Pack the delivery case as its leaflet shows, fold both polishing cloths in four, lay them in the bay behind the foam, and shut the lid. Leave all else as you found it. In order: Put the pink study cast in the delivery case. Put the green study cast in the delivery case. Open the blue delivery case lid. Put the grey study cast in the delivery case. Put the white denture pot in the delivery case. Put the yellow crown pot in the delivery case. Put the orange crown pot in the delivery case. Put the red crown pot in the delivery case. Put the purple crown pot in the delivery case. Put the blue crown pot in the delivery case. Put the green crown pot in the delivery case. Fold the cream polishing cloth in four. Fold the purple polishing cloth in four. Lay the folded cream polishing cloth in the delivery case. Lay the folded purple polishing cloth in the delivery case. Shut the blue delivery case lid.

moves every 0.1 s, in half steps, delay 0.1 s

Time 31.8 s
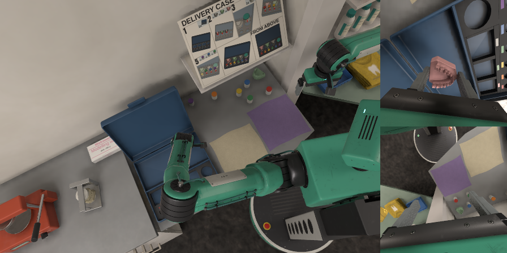C567 R583739380500600500401500484110e661718418 L444816341481598502491500400060e466697274

L444498435499476498500
L447498434500476500500
L452498434499476503500
L457502430497476503500
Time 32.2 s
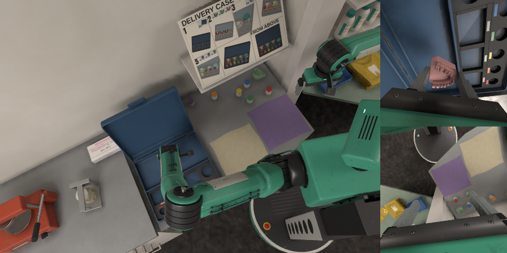C567 R583739380500600500401500484110e661718418 L431817327483598499510500400060e470695269

L462512426498474505500
L466520425498472505500
L469528422498472507500
L471530423498474507500
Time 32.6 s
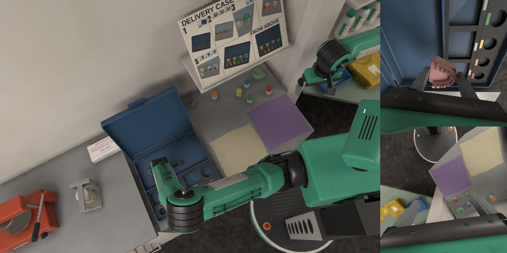C567 R583739380500600500401500484110e661718418 L422820311481598493530499405060e471695267

L479524440498480505500
L488514460499488503500
L497504480501494502500
L502498493
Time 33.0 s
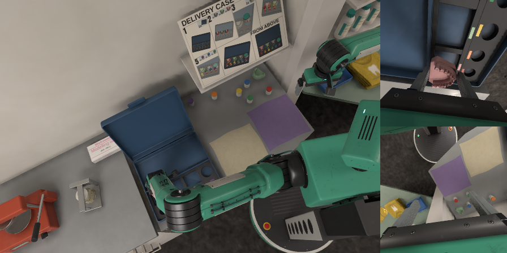C567 R583739380500600500401500484110e661718418 L416826297479597489544500410060e469696267

hold
hold
L502500499
L502504499
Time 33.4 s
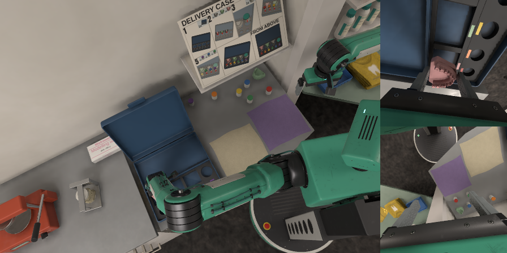C567 R583739380500600500401500484110e661718418 L416826297478597489545500411060e469696267

L501506497
L501508497
L502508499
L502508499
